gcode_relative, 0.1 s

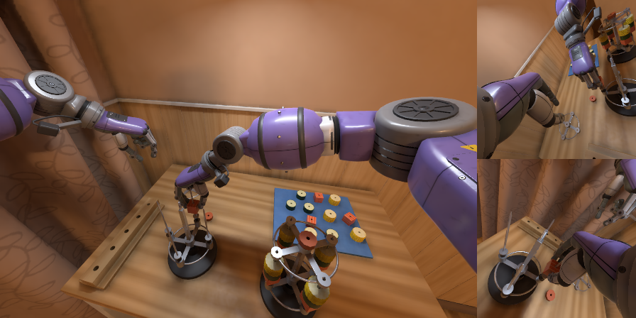R 445 125 154, -2 4 -100, 19 98 3, 25, tips 16 28 125, 24 67 126, 7 68 126, -10 43 56. L 524 261 261, 13 -10 -99, -36 92 -14, 10, tips 15 -29 124, 15 -65 125, 7 -43 74, -10 -40 66. Base. Camera 115 0 533, 82 0 -57, 0 -100 0

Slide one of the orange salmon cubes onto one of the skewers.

T1 G91 G1 X0.0 Y0.0 Z0.0 A0.0 B0.0 C0.0 S27.6
T1 M100 (thumb) 0.0 -1.4 0.1
T1 M100 (index) 0.1 1.3 0.2
T1 M100 (middle) 0.0 1.3 0.3
